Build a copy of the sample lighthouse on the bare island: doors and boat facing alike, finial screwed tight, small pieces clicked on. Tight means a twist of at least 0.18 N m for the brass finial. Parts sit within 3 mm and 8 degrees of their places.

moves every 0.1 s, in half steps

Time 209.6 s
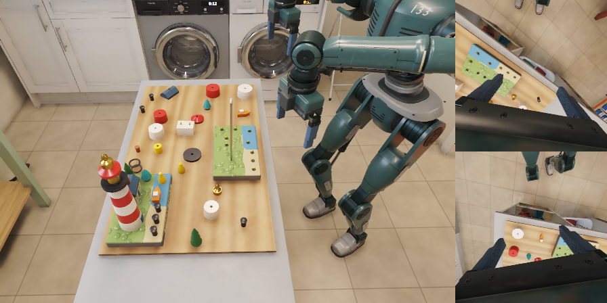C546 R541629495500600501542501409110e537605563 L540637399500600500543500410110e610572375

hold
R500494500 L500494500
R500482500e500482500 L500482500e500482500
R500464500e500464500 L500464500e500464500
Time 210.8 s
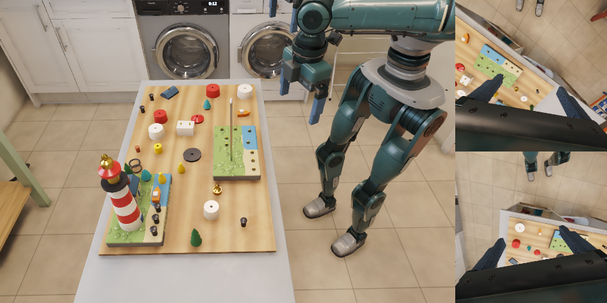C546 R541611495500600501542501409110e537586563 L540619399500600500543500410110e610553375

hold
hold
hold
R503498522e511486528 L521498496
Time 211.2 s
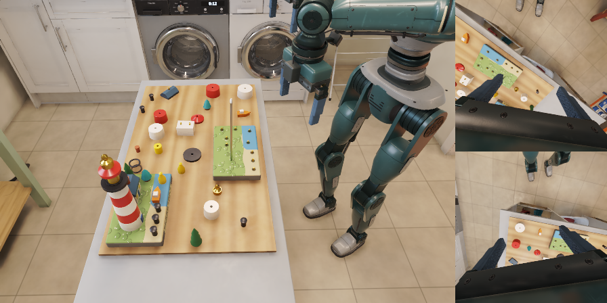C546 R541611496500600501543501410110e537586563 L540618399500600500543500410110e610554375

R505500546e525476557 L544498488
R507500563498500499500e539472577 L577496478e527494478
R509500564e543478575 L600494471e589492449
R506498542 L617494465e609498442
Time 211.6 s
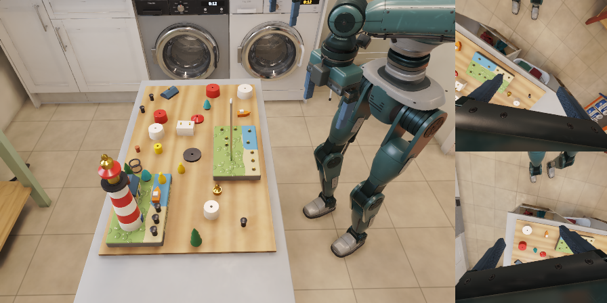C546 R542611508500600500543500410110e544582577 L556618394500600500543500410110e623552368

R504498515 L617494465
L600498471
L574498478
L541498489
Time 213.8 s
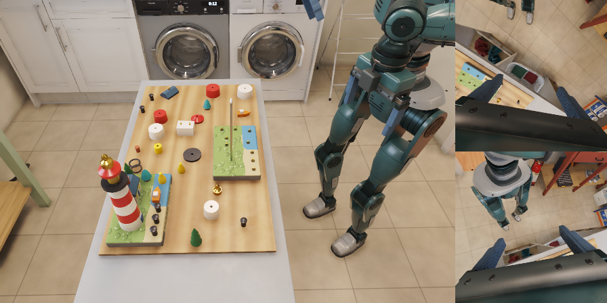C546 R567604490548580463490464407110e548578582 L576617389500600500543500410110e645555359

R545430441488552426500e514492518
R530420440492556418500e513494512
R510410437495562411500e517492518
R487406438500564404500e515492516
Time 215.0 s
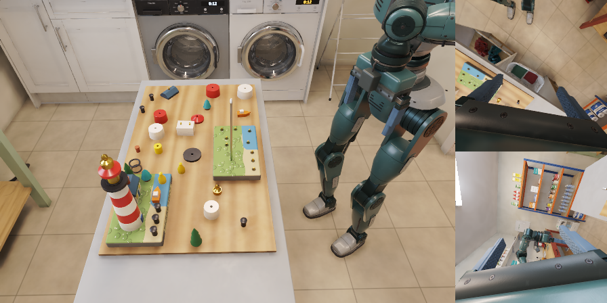C546 R534565463494492401469595494110e556573590 L576617389500600500543500410110e644554359

R383536522505560394500
R403546529506558399500
R425556533505556404500
R445562539507554408500
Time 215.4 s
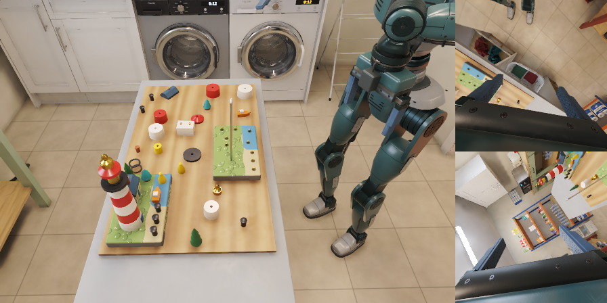C546 R513574469456515411540591495110e556570590 L576617389500600500543500410110e644554359

R467564543508552413500
R488564546512550418500
R505564549514548422500
R521560551517546428500
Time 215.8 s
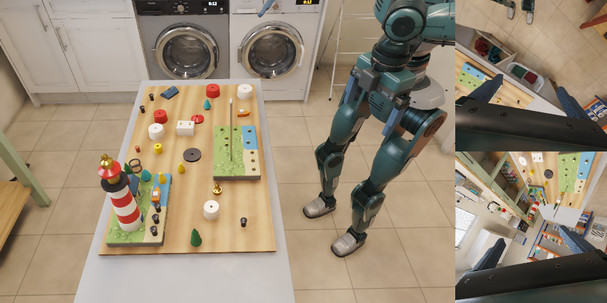C546 R509588478448551432581554478110e555568588 L576617389500600500543500410110e644554359

R534556554521544433500
R546548555522540439500
R553538556524538445500
R558530556526536449500
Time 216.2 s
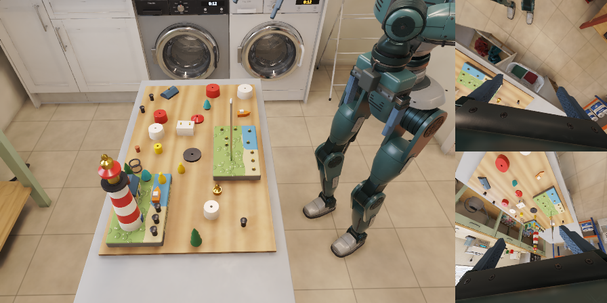C546 R518598489461580455588519457110e554565586 L576617389500600500543500410110e644554359

R559522555527532455500
R557514554526528459500
R557508551527524465500
R551502546525520471500e500482493
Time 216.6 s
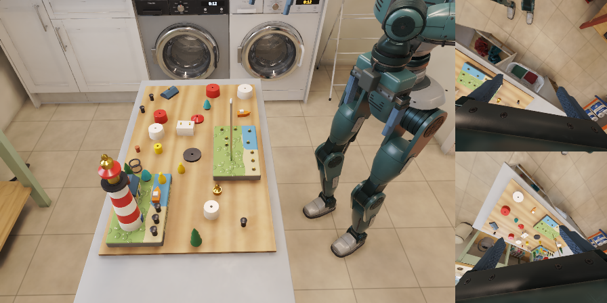C546 R531601500481596478580502441110e553562585 L576617389500600500543500410110e644554359

R546498542524518475500
R539496537521514479500
R534494531518512483500
R526494525515508486500
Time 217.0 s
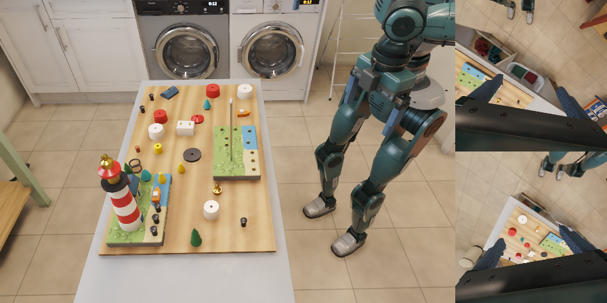C546 R539601508495600494573500432110e554560584 L576617389500600500543500410110e644554359

R521494519512506491500
R513496512508504493500
R505498506
hold
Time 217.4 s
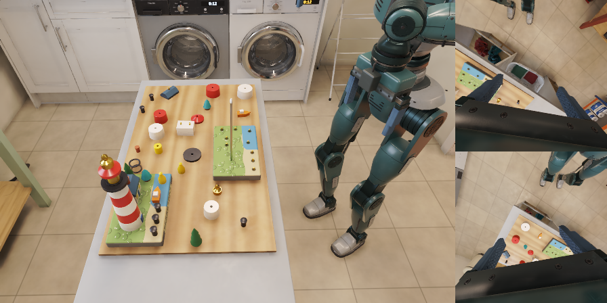C546 R542600511500600500571500430110e553559584 L576617389500600500543500410110e644554359

R500500500
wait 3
B502503499
B506507498
B510512496
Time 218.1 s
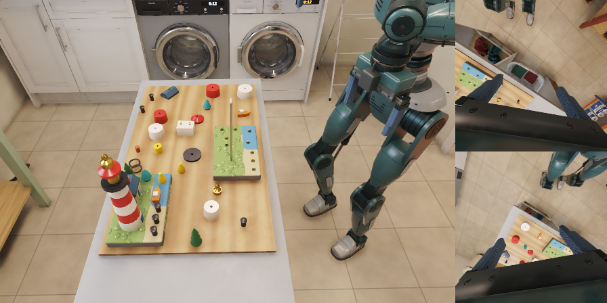C546 R542600510500600499571500430110e553559582 L575617388500600500542500409110e644554357

B513516495
B516519494
B520523493
B522526492
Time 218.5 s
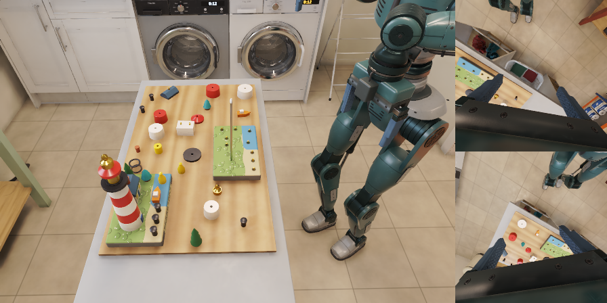C546 R540600502500600499570500429110e552559574 L571617379500600500541500409110e639554347

B525529491
B527532490
B529534489
B531537488
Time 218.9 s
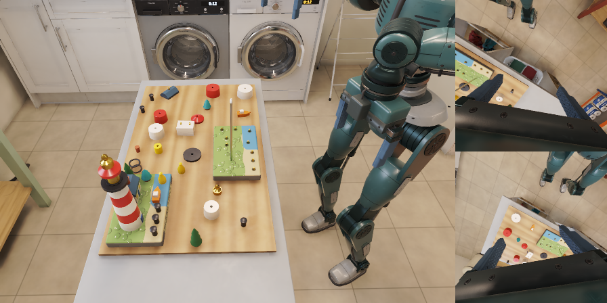C546 R536600488500600499568500427110e550559560 L563617365500600500538500408110e630554331

B532538488
B533539487
B533539487
B534540487
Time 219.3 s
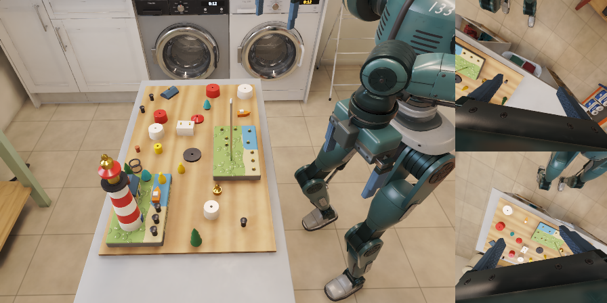C546 R531600472500600500565500424110e548559543 L553617347500600500535500406110e619554311

B534539488
B533538488
B531537488
B530536488
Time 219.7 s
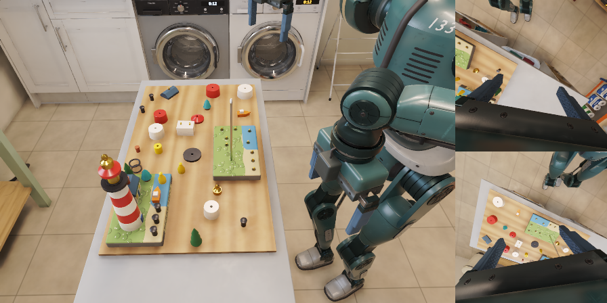C546 R524600455500600500562500422110e544559526 L543617330500600500531500405110e607554292

B528534489
B526531490
B524528491
B522525492
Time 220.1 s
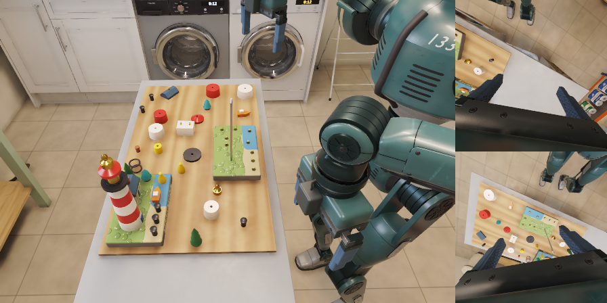C546 R519600442500600500560500420110e541559513 L533617316500600500529500404110e597554276

B519522493
B515518495
B512514496
B508510497
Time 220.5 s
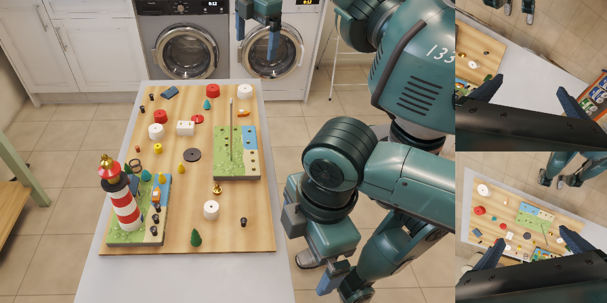C546 R515600434500600500559500419110e538559504 L528617308500600500527500404110e591554267

B505506498
hold
hold
hold
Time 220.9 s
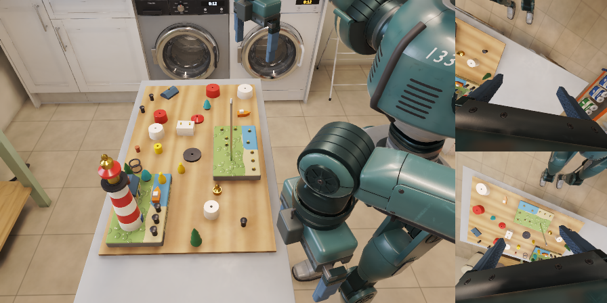C546 R515600433500600500558500419110e538559503 L527617307500600500527500404110e589554266

R499518512500504500500
R496540522500508500500
R495568539500514500500
R494588551500518500500
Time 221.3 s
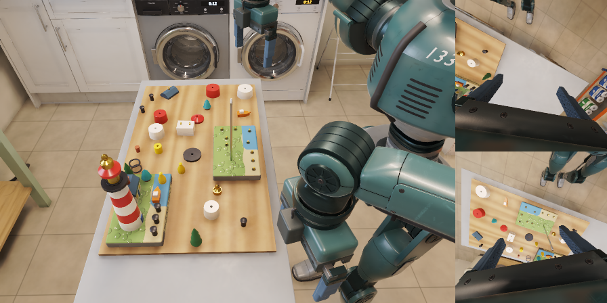C546 R514607437500600500554500416110e541564506 L527617307500600500527500404110e589554266

R494604561500522500500
R493608562500524500500
R493608562500524500500
R492610564500522500460
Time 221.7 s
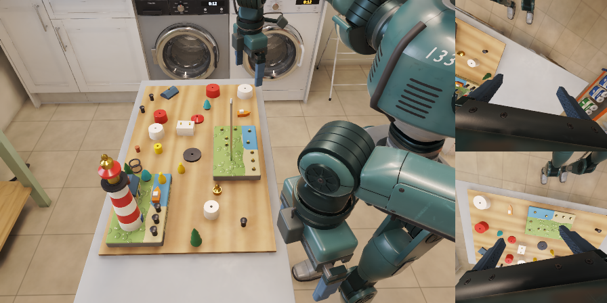C546 R513630450500600500539500408110e551576514 L527617307500600500527500404110e589554266

R492612564499522502460
R492610564499524502460
R492610564500524500460
R493608562500522500460
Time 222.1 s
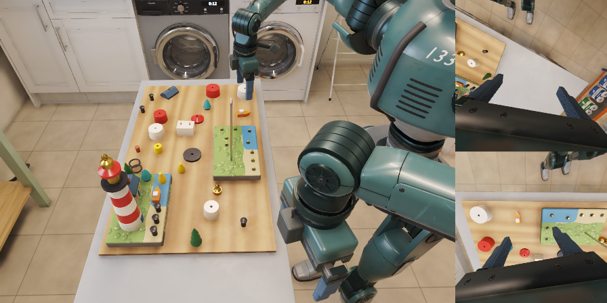C546 R511653464500600500523500403079e560582518 L527617307500600500527500404110e589554266

R494606558500522500460
R493598550500518500463
R494578531502512501500
R496552515500506503500
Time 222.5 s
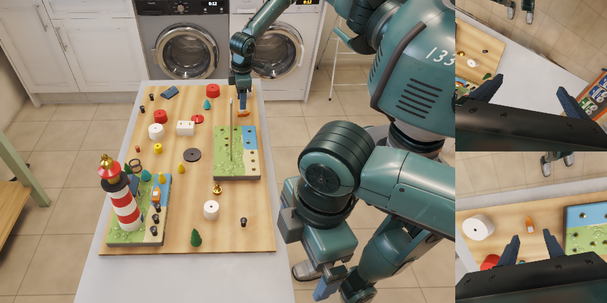C546 R510673474501600500511500401043e559583518 L527617307500600500527500404110e589554266

R499526504
hold
R500500500500500500500
hold
R501502498
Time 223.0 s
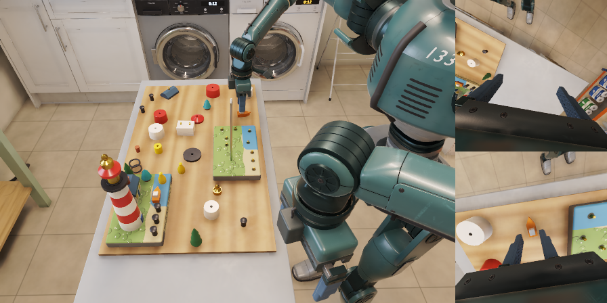C546 R510676475500600500510500400033e558583517 L527617307500600500527500404110e589554266

R504518498
R507534498
R505538496500498500500
R502532497
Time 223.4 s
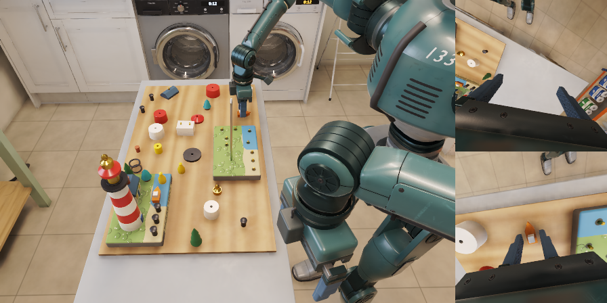C546 R511683474500600500511500401033e555584516 L527617307500600500527500404110e589554266

R501518498
R500506500
hold
R500500500500500500466
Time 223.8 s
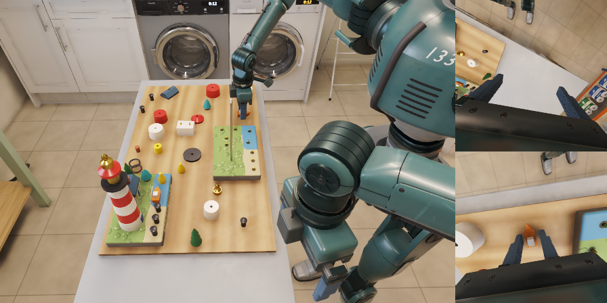C546 R511684474500600500511500401033e554584516 L527617307500600500527500404110e589554266

hold
hold
hold
R500498500
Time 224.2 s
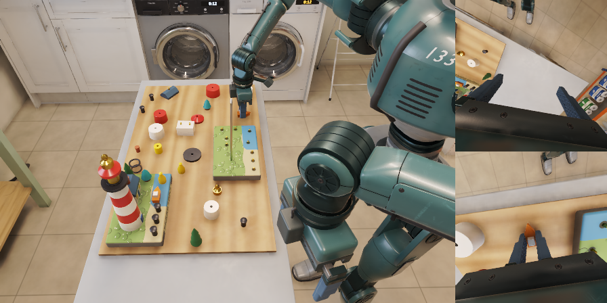C546 R511684474500600500511500401019e554584516 L527617307500600500527500404110e589554266

R500484500
R500468500
R500452500
R500448500
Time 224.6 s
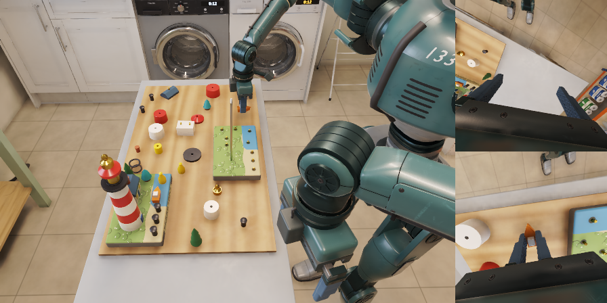C546 R511677474500600500511500401019e557583517 L527617307500600500527500404110e589554266

R500464500
hold
hold
hold
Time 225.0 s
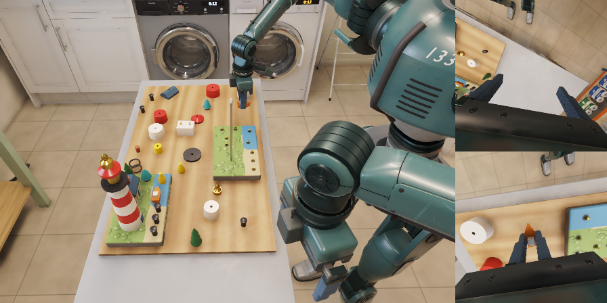C546 R511674474500600500511500401019e560583518 L527617307500600500527500404110e589554266

hold
R500498490500490500500
R501496478500478500500
R503494462500462500500
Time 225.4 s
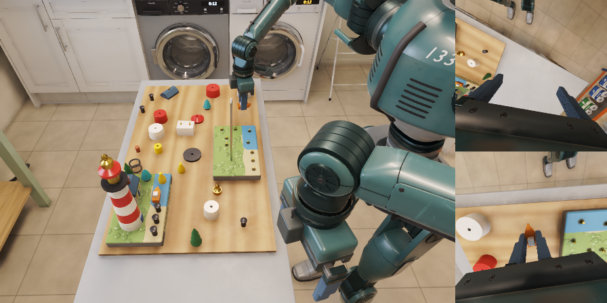C546 R511673471500600500521500402019e559583518 L527617307500600500527500404110e589554266

R506492449500450500500
R506492439500442500500
R506492436500438500500
R505490434500436500500
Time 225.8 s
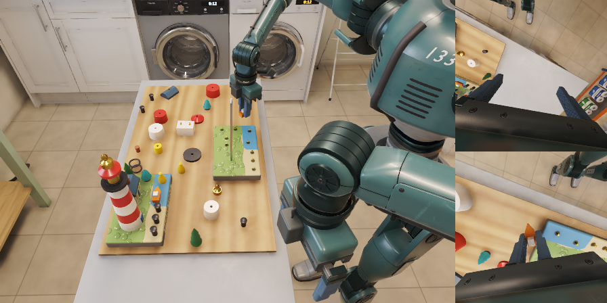C546 R512672458500600500560500420019e551583514 L527617307500600500527500404110e589554266

R504490435498436499500
R506490436498436499500
R507492435500436500500
R505492434500434500500
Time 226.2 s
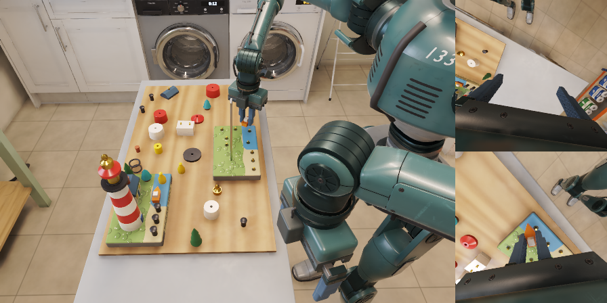C546 R513670445500600500590500456019e541584509 L527617307500600500527500404110e589554266

R505492434500434500500
R505496441500440500500e447492454
R504502448500448500500e454496458
R501512463500464500500e467504467
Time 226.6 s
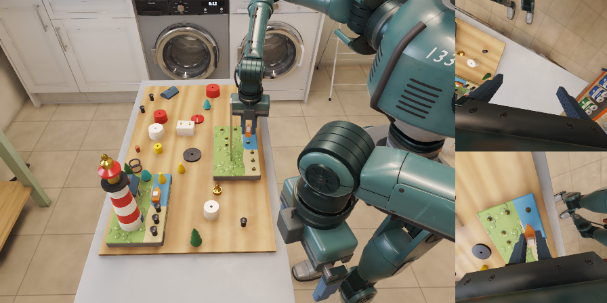C546 R514669432500600500600500496019e530583500 L527617307500600500527500404110e589554266

R501522478500480500500e478510476
R502518491500492500500
hold
hold
hold
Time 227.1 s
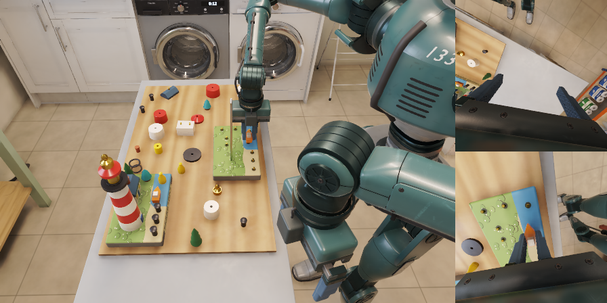C546 R514672431500600500600500502019e527584497 L527617307500600500527500404110e589554266

R499512502
R499524502
R499528502
R498522499
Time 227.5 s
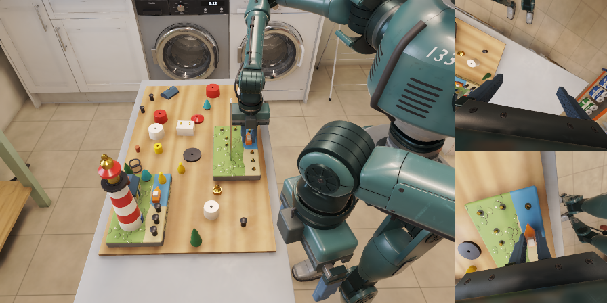C546 R514676431500600500600500501019e526586496 L527617307500600500527500404110e589554266

R500512500
hold
hold
R500502500500500500515
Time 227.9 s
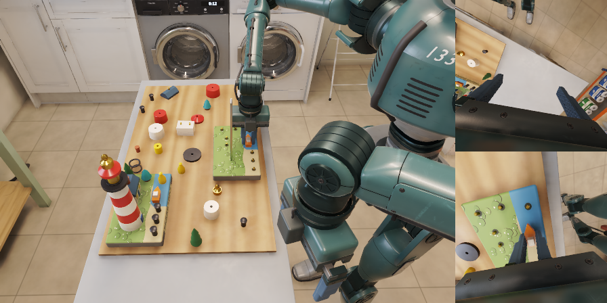C546 R514677431500600500600500501019e526586495 L527617307500600500527500404110e589554266

R500502500500500500509
R500502500
hold
R499496502
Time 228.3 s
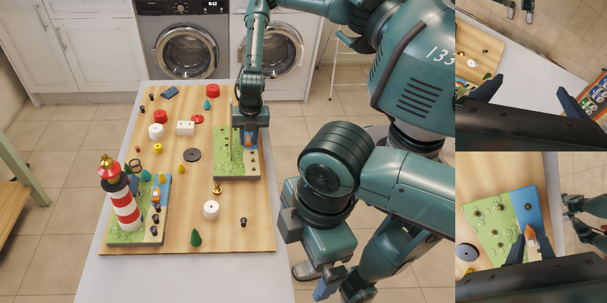C546 R514678431500600500600500501028e526587495 L527617307500600500527500404110e589554266

R499478504498496499500
R499462514496492499500
R496466542488480499500
R493480572482466497526
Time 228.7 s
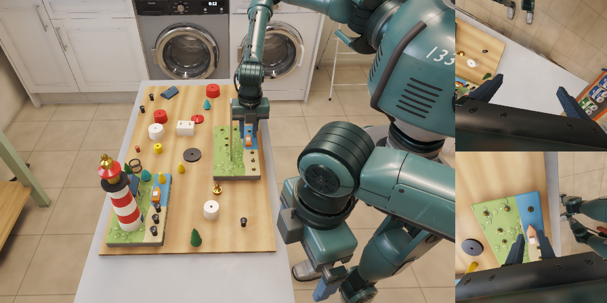C546 R514672435500600496600500508028e532584501 L527617307500600500527500404110e589554266

R491492591476456495500
R492496597475452493536
R492498600474452491500
R492498600476452489524
